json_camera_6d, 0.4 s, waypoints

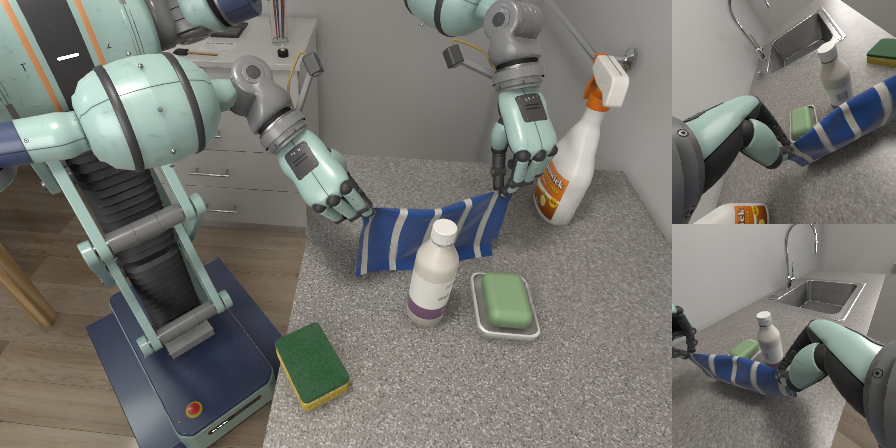R 42 -22 587, 60 46 66, 25 67 -70, 0, tips 16 40 123, 17 54 124, 7 45 62, -10 43 56. L 245 -54 623, 0 72 69, -23 -68 70, 0, tips 17 -40 122, 17 -54 124, 6 -45 62, -10 -43 56. Camera 531, 0 -72 -70
{"right": {"position": [0.042, -0.022, 0.587], "rotation": [0.759, -0.580, -0.294, 0.246, 0.675, -0.696], "gripper": 0.000, "thumb": [0.016, 0.040, 0.123], "index": [0.017, 0.054, 0.124], "middle": [0.007, 0.045, 0.062], "ring": [-0.010, 0.043, 0.056]}, "left": {"position": [0.245, -0.054, 0.623], "rotation": [-0.973, 0.161, -0.168, -0.232, -0.675, 0.700], "gripper": 0.000, "thumb": [0.017, -0.040, 0.122], "index": [0.017, -0.054, 0.124], "middle": [0.006, -0.045, 0.062], "ring": [-0.010, -0.043, 0.056]}}

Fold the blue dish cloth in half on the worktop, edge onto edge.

{"right": {"position": [0.031, -0.033, 0.641], "rotation": [0.760, -0.580, -0.293, 0.246, 0.675, -0.696], "gripper": 0.000, "thumb": [0.017, 0.053, 0.118], "index": [0.019, 0.043, 0.120], "middle": [0.007, 0.045, 0.063], "ring": [-0.010, 0.042, 0.056]}, "left": {"position": [0.235, -0.065, 0.678], "rotation": [-0.973, 0.160, -0.169, -0.232, -0.676, 0.699], "gripper": 0.000, "thumb": [0.017, -0.050, 0.118], "index": [0.018, -0.044, 0.119], "middle": [0.006, -0.045, 0.062], "ring": [-0.010, -0.043, 0.056]}}
